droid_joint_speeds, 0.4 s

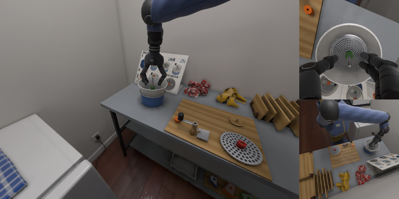R joints 133 4 -114 91 -67 43 87, 716 154 149, -2 3 -100, 0 100 3, 62, tips 0 -43 176, 15 42 178, -15 41 178. Torso joints 455. Base. Head 15 35. Camera 141 21 428, 79 21 -58, 26 -97 0

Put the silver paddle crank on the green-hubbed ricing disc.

[0.14, -0.03, -0.02, -0.13, -0.10, 0.19, -0.14, 0.59, 0.000, 0.000, 0.000, 0.000, 0.000, 0.000, 0.000, 0.000, 0.000, -0.001, 0.000, 0.000, 0.000, 0.00, 0.00]
